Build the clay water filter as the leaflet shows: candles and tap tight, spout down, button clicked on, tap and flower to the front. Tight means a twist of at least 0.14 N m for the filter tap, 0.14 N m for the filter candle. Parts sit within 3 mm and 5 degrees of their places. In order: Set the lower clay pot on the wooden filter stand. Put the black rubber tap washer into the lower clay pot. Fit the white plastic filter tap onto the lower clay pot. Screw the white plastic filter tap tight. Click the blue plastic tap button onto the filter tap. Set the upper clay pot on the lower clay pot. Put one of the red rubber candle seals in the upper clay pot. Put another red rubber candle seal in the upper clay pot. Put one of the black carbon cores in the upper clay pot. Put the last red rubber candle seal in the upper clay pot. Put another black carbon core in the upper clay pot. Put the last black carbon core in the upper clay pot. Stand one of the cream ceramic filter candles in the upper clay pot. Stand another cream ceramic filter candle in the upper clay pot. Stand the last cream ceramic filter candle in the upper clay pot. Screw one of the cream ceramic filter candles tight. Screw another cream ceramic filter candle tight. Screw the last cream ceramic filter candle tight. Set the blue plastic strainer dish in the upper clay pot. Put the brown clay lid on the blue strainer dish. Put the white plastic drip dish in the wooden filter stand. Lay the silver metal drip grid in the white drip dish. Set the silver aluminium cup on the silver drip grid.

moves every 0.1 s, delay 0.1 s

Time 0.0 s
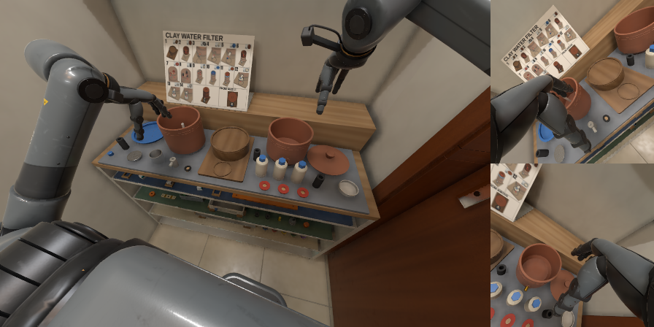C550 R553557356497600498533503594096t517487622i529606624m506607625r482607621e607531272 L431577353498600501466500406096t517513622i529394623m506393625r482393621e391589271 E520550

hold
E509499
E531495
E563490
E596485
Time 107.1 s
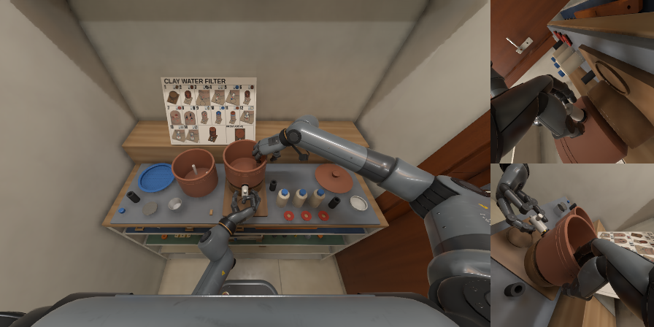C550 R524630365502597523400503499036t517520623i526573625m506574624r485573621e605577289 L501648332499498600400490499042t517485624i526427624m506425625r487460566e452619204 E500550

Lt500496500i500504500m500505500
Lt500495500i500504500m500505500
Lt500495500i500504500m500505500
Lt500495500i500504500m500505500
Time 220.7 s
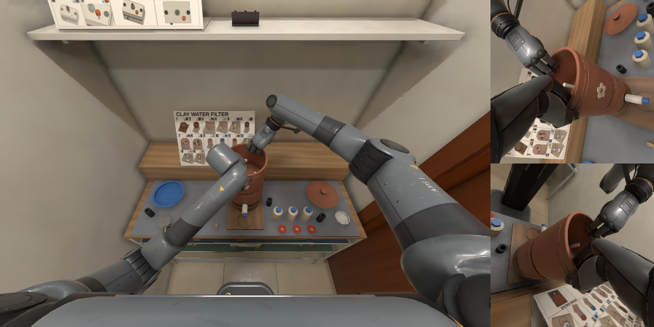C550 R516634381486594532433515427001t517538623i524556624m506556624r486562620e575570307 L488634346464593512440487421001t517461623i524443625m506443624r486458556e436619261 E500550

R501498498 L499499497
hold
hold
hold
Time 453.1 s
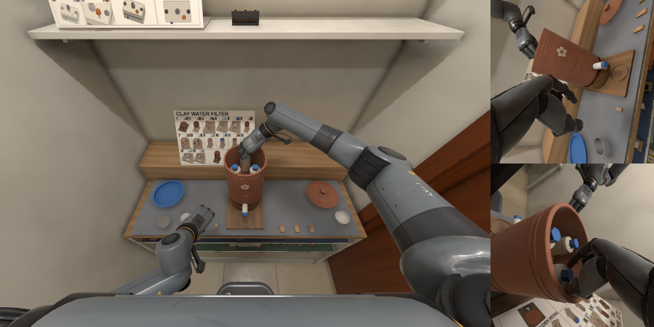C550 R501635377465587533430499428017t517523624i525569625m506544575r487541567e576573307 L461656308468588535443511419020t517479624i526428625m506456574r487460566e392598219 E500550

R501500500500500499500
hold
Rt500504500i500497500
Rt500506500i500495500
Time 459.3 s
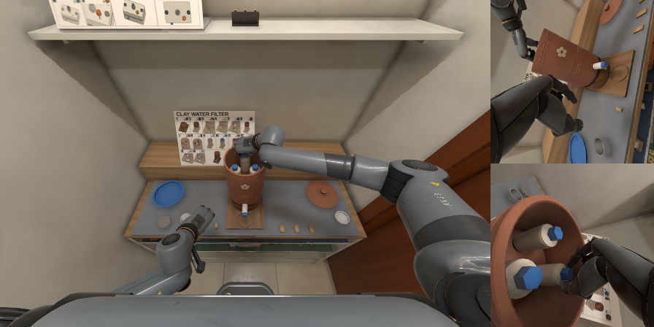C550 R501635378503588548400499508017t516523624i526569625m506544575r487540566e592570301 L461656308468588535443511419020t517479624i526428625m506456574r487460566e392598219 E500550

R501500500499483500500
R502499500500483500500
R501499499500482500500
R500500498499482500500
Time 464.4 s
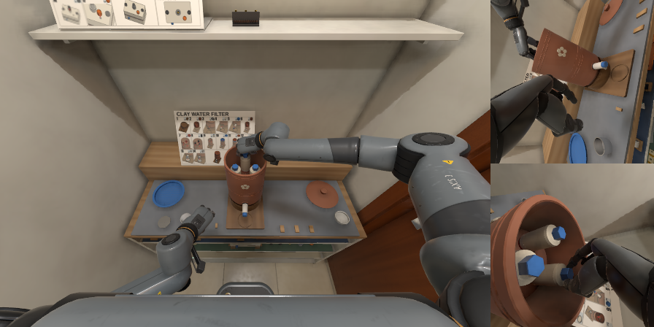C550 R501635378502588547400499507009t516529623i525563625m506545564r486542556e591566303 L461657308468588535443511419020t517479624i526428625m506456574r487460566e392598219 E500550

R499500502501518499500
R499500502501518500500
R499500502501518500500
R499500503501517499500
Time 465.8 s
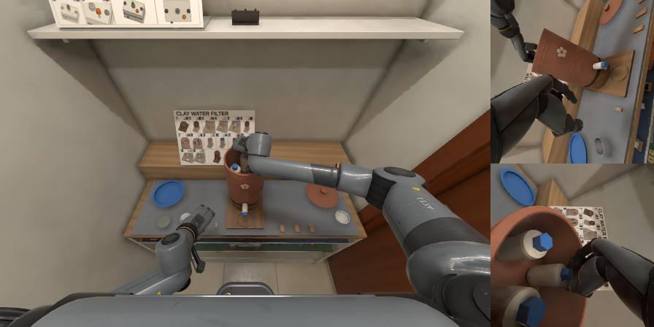C550 R501635378526588540417499555010t516528624i525563625m506545564r486542556e586582299 L461656308468588535443511419020t517479624i526428625m506456574r487460566e392598219 E500550

Rt500499500i500502500
Rt500498500i500502500
Rt500497500i500504500
Rt500497500i500503500
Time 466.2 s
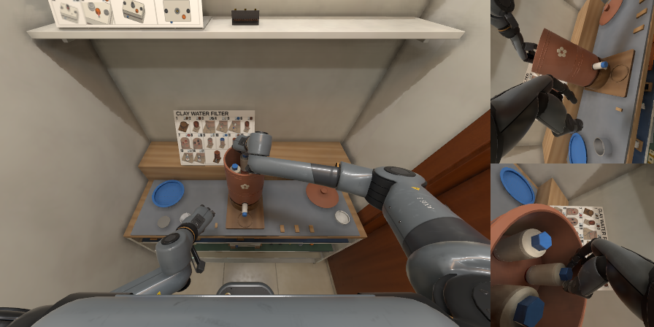C550 R501635378526588540416500555013t516525624i525566625m506545564r486542556e586582299 L461656308468588535443511419020t517479624i526428625m506456574r487460566e392598219 E500550

Rm500499504r500499503
Rt501499500i500501500m500500506r500499505
Rt501500500m500500506r500500506
R500500500500497500500m500500506r500499506
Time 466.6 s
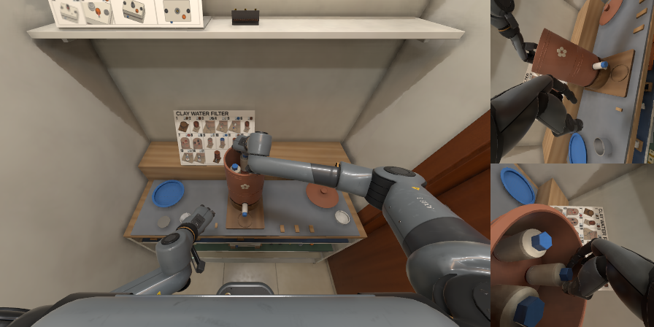C550 R501635378526588540416500555017t516523624i525568625m506545568r487541560e586582299 L461656308468588535443511419020t517479624i526428625m506456574r487460566e392598219 E500550

R500500499500494500500m500499505r500499505
R501500499500491500500m500499504r500499504
R501500499500488500500
R501500499500485500500
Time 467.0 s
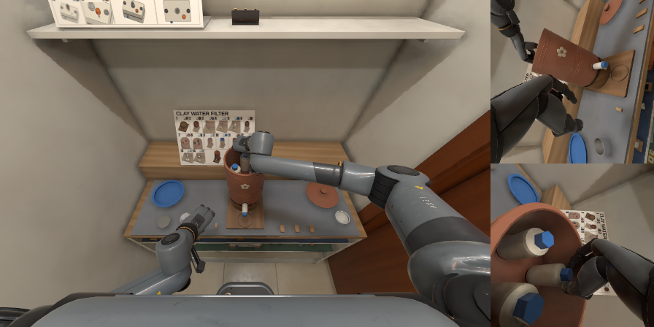C550 R501635378522588543411500545016t517523624i526569625m506544574r487540566e588579299 L461656308468588535443511419020t517479624i526428625m506456574r487460566e392598219 E500550

R501500499500483500500m500500501
R501500499500483501500
R501500499500483501500
R500500500499482500500e501468510
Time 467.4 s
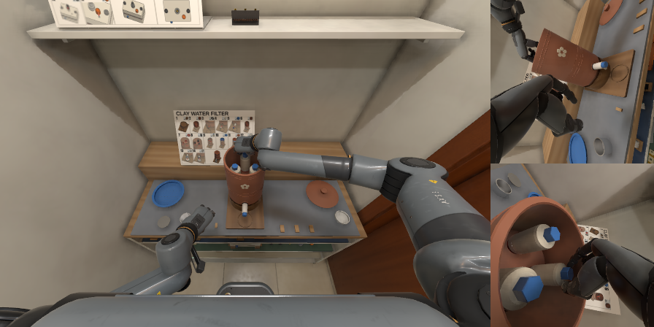C550 R501635378510588547402499521016t517523624i526569625m506544575r487541567e592571301 L461656308468588535443511419020t517479624i526428625m506456574r487460566e392598219 E500550

R501500500499483500500e497462512
R502499500500484500500e494461511
R502499501500485500500e491468510
R502499501500485499500e492487506
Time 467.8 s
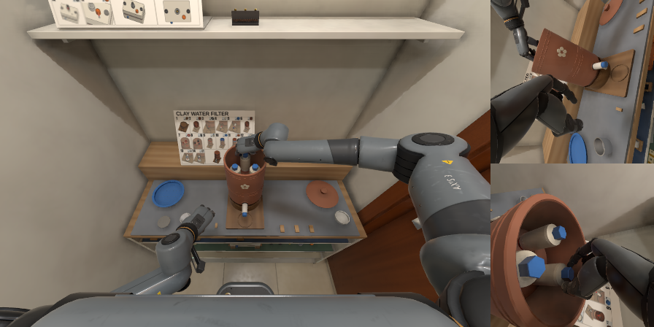C550 R501635378497588548400499496016t517523624i526569625m506544575r487541567e589556306 L461656308468588535443511419020t517479624i526428625m506456574r487460566e392598219 E500550

R500500499499483499500
R500500498499482500500
R501501498499482500500
R501500500499482500500
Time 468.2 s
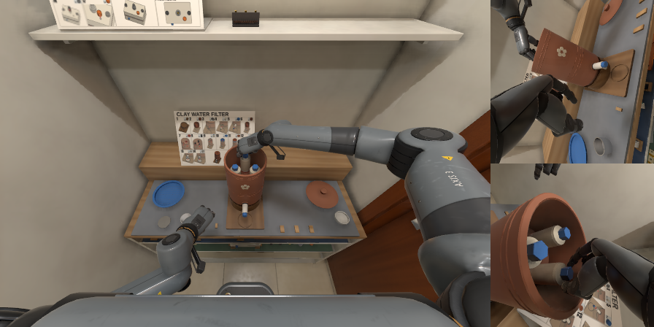C550 R502636378486588546404500471016t517523624i526569625m506544575r487541567e588563305 L461657308468588535443511419020t517479624i526428625m506456574r487460566e392598219 E500550

R501500500500482500500
R500500500500482500500
R500500500500483500500
R500500500500484500500
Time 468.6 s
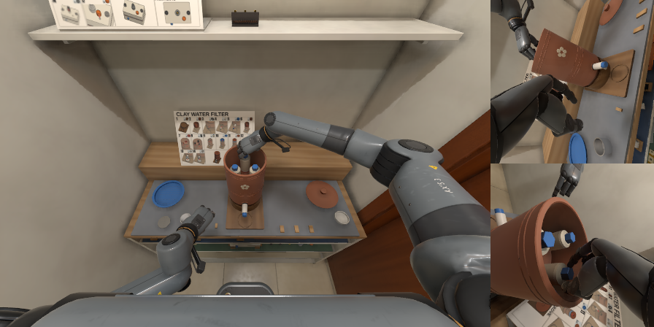C550 R501636378474588540416500446016t517523624i526569625m506544575r487541567e582569306 L461657308468588535443511419020t517479624i526428625m506456574r487460566e392598219 E500550

R501500500500486500500
R501499500500489500500
R500500500500492500500
R500500500500495500500
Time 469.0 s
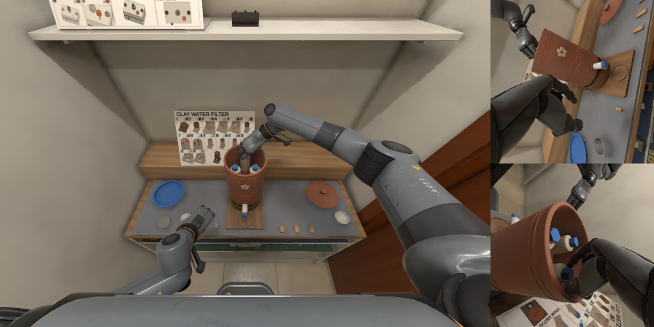C550 R501635378466587534428499430016t517523624i526569625m506544575r487541567e575570308 L461657308468588535443511419020t517479624i526428625m506456574r487460566e392598219 E500550

hold
hold
Rt500501500
Rt500505500i499496500
hold
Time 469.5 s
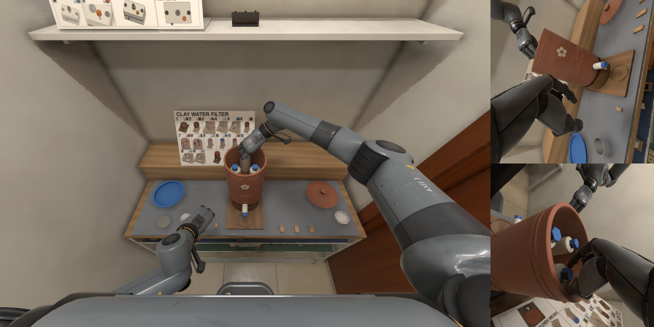C550 R501636378465587533430499428016t517524624i526569625m506544575r487541567e574570308 L461657308468588535443511419020t517479624i526428625m506456574r487460566e392598219 E500550

Rt500505500i500496500
Rt500501500i500499500
Rt501506498i500494498m500500499r500500499
Rt501512497i499488497m500500497r500500497
Rt502516495i499485495
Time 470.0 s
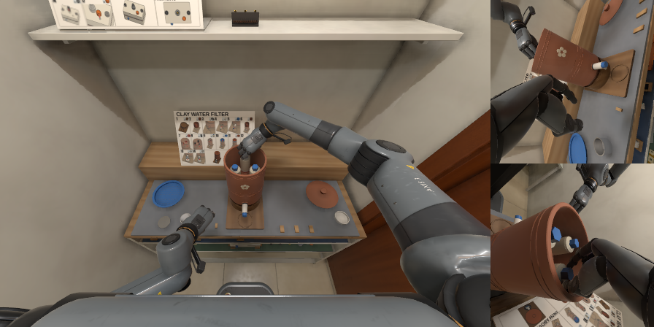C550 R501636378465587533430499428011t517527624i525565625m506544575r487541566e574570308 L461657308468588535443511419020t517479624i526428625m506456574r487460566e392598219 E500550

Rm500500497r500500497
Rt502516496m500500497r500500497
Rm500500497
R500499500500502499500m500500497r500500497e503496501
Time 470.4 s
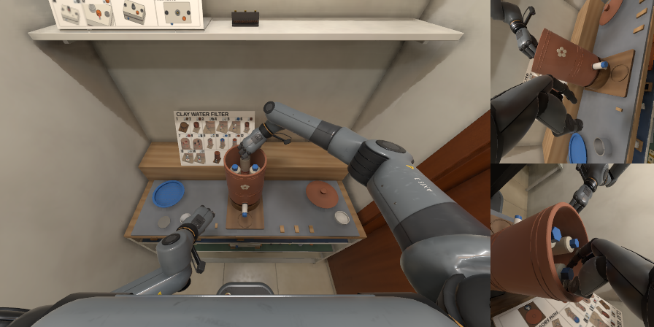C550 R501636378465587533430499428010t516528623i525564624m506544570r487541562e574570308 L461657308468588535443511419020t517479624i526428625m506456574r487460566e392598219 E500550

R500499500500505499500m500500497r500500497e507495500
R500499500500508500500e512497498
R499500500500511500500m500500497r500501497
R499500500500514500500
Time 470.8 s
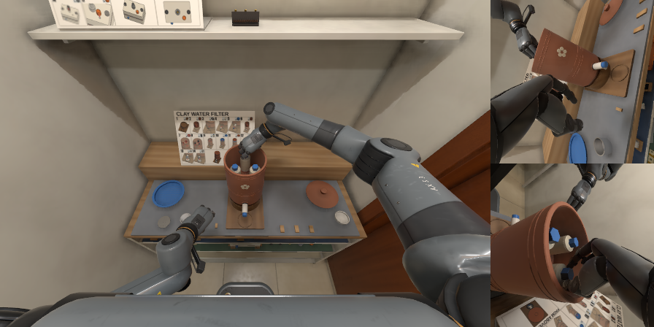C550 R501635378469588536424499435009t516528623i525564624m506544567r487541559e579568308 L461656308468588535443511419020t517479624i526428625m506456574r487460566e392598219 E500550

R499500500501516500500m500500497
R499500500501517500500m500501498r500501499
R499500501500518500500
R499500501500518500500e511483499
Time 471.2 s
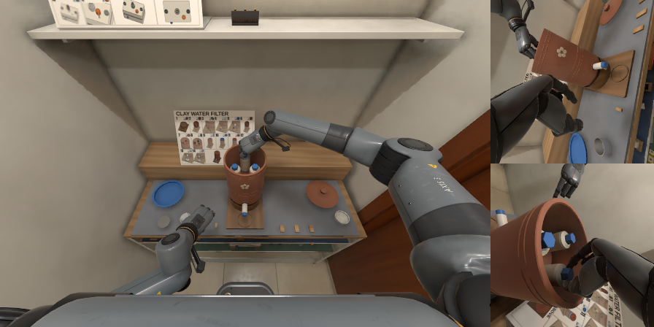C550 R501635378479588543410499456010t515528623i525564624m506544564r487542557e586565306 L461656308468588535443511419020t517479624i526428625m506456574r487460566e391598219 E500550

R499500501501517500500
R499500501501517499500
R500500502500518499500
R501500503500517500500e497478503
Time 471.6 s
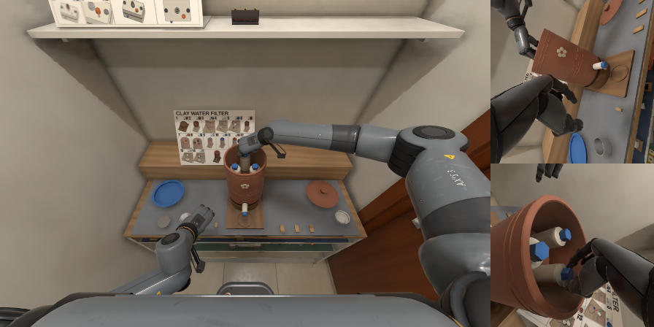C550 R501634378491588547402500482010t516528623i525564624m506545564r486542556e587553307 L461656308468588535443511419020t517479624i526428625m506456574r487460566e391598220 E500550

R500500501500514501500
R499501500500513501500
R499501500500515500500
R499500501501517500500
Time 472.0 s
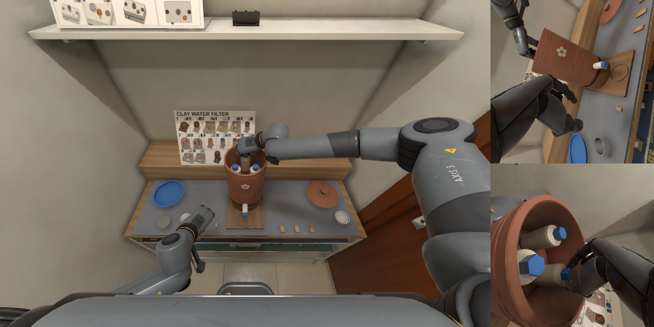C550 R501635377501588547400499504009t515528623i525563624m506545564r486542556e590560304 L461657308468588535443511419020t517479624i526428625m506456574r487460566e392598219 E500550

R499500501501518500500
R499500502500518499500
R499500502500518499500t505515496i499487496
R500500502501517500500
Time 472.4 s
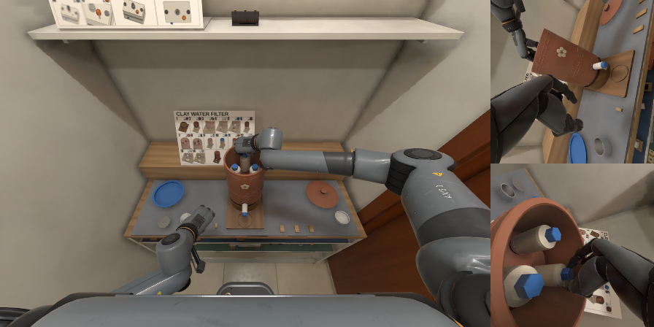C550 R501635378514588545405500530009t515528623i525563624m506545564r486542556e590573301 L461656308468588535443511419020t517479624i526428625m506456574r487460566e392598220 E500550

R500500502501516500500
R500500501501514500500e492509500
R500500501500510499500e493505501
R500500501500507499500e495504501
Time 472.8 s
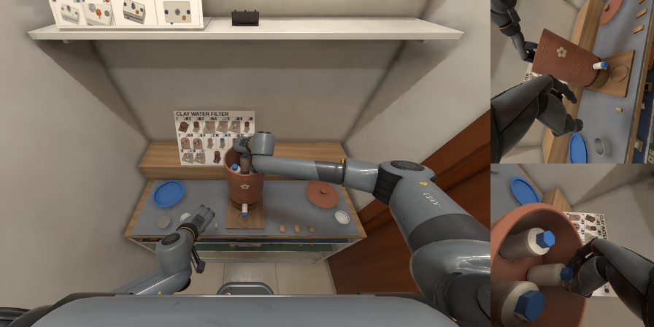C550 R501635378524588541414499551009t517528624i525563624m506545564r486542556e587578301 L461657308468588535443511419020t517479624i526428625m506456574r487460566e392598219 E500550

hold
R500500501500501500500
hold
hold
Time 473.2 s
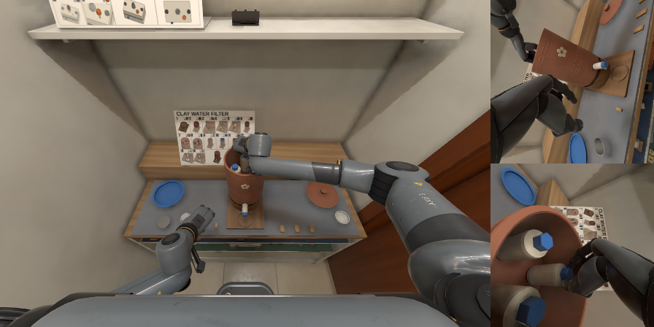C550 R501635378526588540416499555009t517528624i525563624m506545564r486542556e586579301 L461656308468588535443511419020t517479624i526428625m506456574r487460566e392598219 E500550

Rt502512497i499491497
Rt501504499i500497499
Rt500499500i500501500
Rt500499500i500501500
Rt500498500i500502500
Rt500498500i500502500
Rt500498500i500502500
Ri500501500
Ri500501500m500499504r500499504
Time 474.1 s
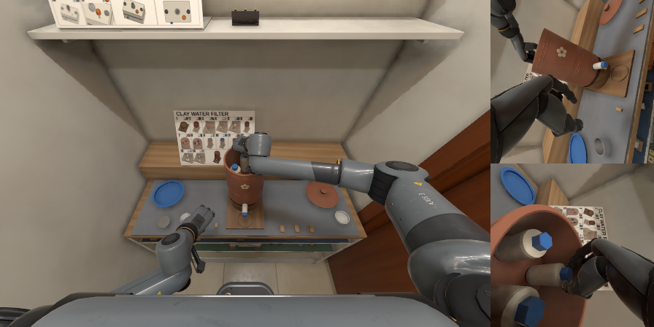C550 R501635378526588540416500555015t517524624i525567624m506545564r486542556e586579301 L461656308468588535443511419020t517479624i526428625m506456574r487460566e392598219 E500550

R501500499500497500500t500499500i500502501m500499507r500498506
R501500499500494500500m500498508r500498508
R500500500500491500500m500500506
R500500500500488500500i500501500m500500504r500500504
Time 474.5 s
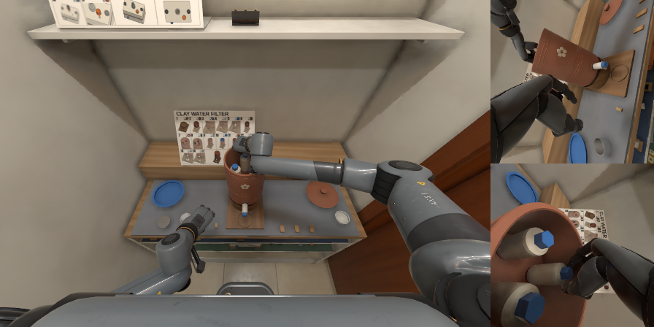C550 R501635378523588542412500548016t517523624i525569625m506543572r487540564e588577301 L461656308468588535443511419020t517479624i526428625m506456574r487460566e392598219 E500550

R501500499500485500500m500501503
R501500499500483500500
R501500499500483501500r500500501
R500499499499483501500
